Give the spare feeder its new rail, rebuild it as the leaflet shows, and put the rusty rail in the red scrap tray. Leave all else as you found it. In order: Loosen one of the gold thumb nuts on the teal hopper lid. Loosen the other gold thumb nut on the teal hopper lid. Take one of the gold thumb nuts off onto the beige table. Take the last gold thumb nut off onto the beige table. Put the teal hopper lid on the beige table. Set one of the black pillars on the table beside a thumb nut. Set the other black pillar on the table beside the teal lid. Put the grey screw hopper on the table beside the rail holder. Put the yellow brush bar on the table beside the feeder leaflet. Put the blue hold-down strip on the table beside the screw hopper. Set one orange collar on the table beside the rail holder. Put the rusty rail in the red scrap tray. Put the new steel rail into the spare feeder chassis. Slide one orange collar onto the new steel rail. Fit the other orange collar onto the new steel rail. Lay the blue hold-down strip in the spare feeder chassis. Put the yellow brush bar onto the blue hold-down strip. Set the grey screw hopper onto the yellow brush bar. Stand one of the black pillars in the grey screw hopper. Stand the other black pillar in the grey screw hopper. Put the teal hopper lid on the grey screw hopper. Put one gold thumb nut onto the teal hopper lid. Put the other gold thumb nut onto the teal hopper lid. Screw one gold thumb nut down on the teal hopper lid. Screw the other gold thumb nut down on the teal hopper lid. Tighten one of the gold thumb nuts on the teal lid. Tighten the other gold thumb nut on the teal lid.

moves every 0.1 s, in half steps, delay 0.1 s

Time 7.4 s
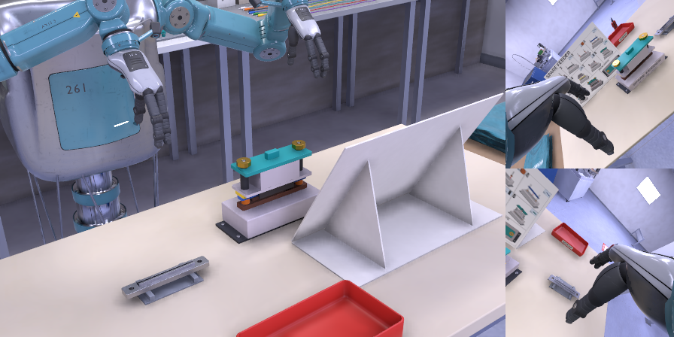C527 R453609514500600500551500414096t515488623i521606624m504606625e372584521 L529615617500600500449500586096t515512623i521394624m504394625e509618688

hold
R500502500 L500502500
Re498496500 Le495498503
R500502500e497492503 Le491494504
Re495488505 Le485490506
Re493486506 L500502500e484490508
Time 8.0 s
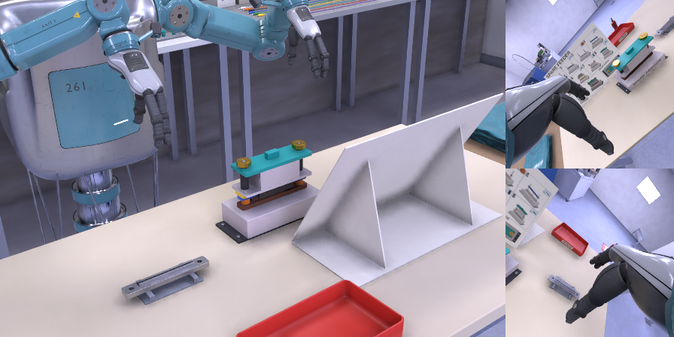C527 R453609514500600500551500414096t515488623i521606624m504606625e372582522 L529615617500600500449500586096t515512623i521394624m504394625e507617689

Re493482506 Le482488509
Re493482506 Le480486509
Re494480508 Le480484509
R500500500e494482508 Le480484509
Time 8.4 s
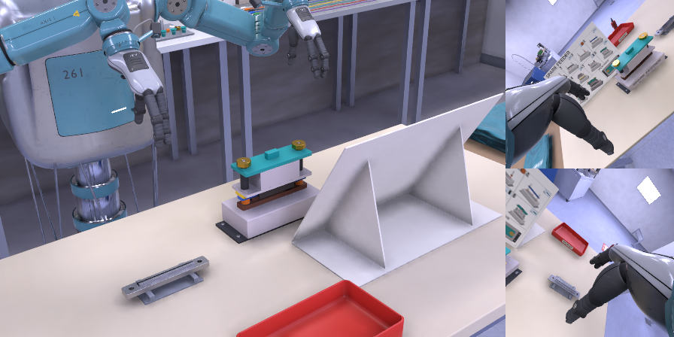C527 R453609514500600500551500414096t515488623i521606624m504606625e370578524 L529615617500600500449500586096t515512623i521394624m504394625e503613691

Re495484505 L498500500e483488506
Re495488503 L500498500e489490505
R500498500e497492503 Le493494504
R500498500
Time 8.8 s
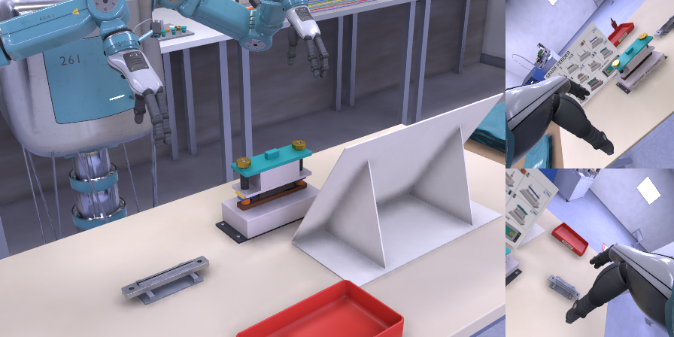C527 R453609514500600500551500414096t515488623i521606624m504606625e369575525 L529615617500600500449500586096t515512623i521394624m504394625e500611692

hold
hold
hold
hold
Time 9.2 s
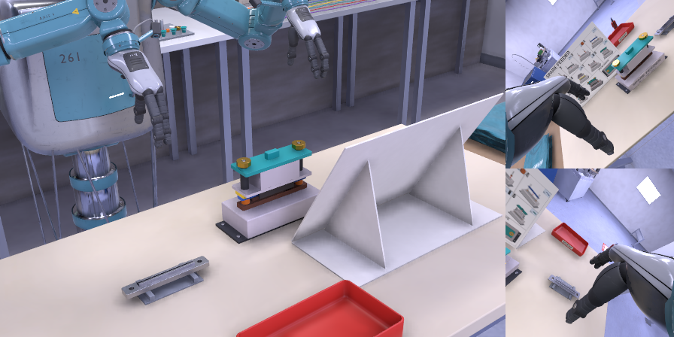C527 R453609514500600500551500414096t515488623i521606624m504606625e369575525 L529615617500600500449500586096t515512623i521394624m504394625e500611692

hold
Li501500500m501500500
Li502500500
Lm502500500
Li502500500
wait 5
Ri501500500m501500500
Ri502500500m502500500
hold
hold
hold
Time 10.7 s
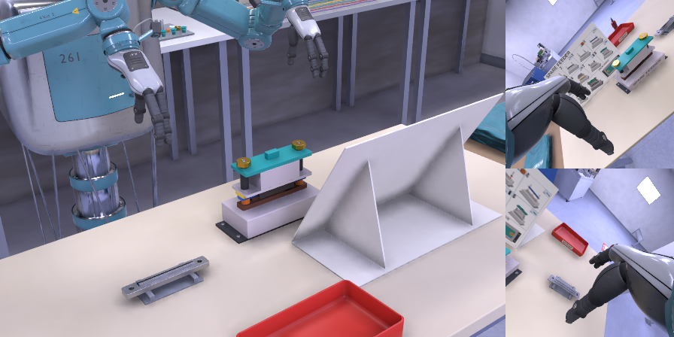C527 R453609514500600500551500414096t515488623i523606624m506606625e369575525 L529615617500600500449500586096t515512623i524395624m506394625e500611692

Ri501500500
hold
R497502503500502500500t500502501i501494501m500497500 L500500500500506500500t500498501i500506501m500503500
R483512513500508500500t500508501i500489501m500492500 L500500500500536500500t500492501i500511501m500508500
R468524527500514500500t500512501i500486501m500488500 L500498500500570500500t500488501i500514501m500512500
R454536539500516500500t500513501i500488500m500488500 L500498500500586500500t500487501i500512500m500512500
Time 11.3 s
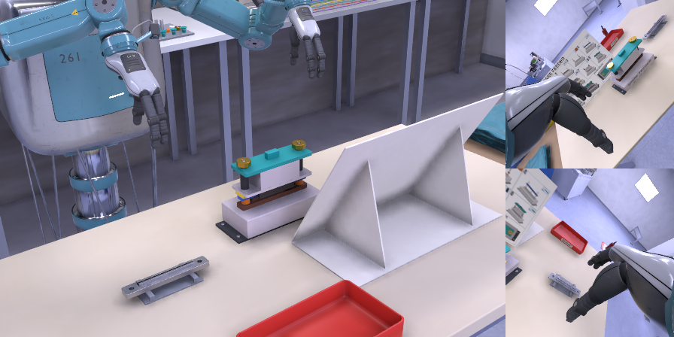C527 R450611516500600500546500411088t515493624i524595626m506599625e367577524 L529615617500600500473500596089t515507624i524405626m506401625e501610692

R446544547500514500500i500489500m500488500 L495500497500588500500i500511500m500512500
R443546550500512500500t500505499i500489500m500488500 L479504483500584500500t500495499i500511500m500512500
R443546550500510502500t500503498i500488500m501488500e470526495 L461506467500578500500t500497498i500511500m500512500
R444546547500508502500t500507499i500495500m501488500 L446510452500578500500t500493499i500504500m500511500e537460466
